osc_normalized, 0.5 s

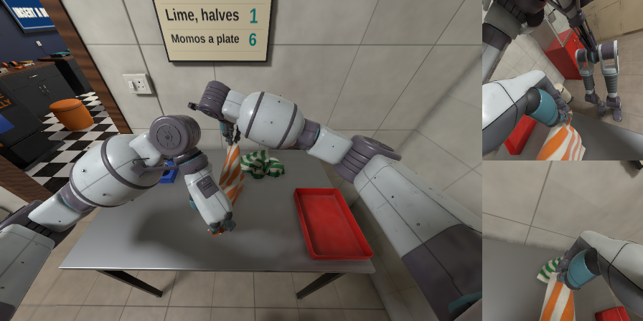R 743 41 1088, 1 0 -100, 89 -46 0, 0, tips 21 46 153, 31 61 154, 5 59 153. L 360 68 1087, 1 -1 -100, 72 70 0, 0, tips 19 -46 154, 30 -62 155, 5 -60 154. Base. Head 0 43. Camera 167 1 1501, 73 0 -68, 0 -100 0

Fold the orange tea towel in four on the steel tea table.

[-0.020, 0.374, -0.387, 0.004, 0.006, -0.051, 0.99, 0.000, 0.000, 0.000, 0.000, 0.000, 0.000, 0.000, 0.000, 0.000, -0.023, 0.459, -0.386, 0.009, -0.002, -0.070, 1.00, 0.000, 0.000, 0.000, 0.000, 0.000, 0.000, 0.000, 0.000, 0.000, 0.000, 0.000, 0.000, 0.000, 0.000]
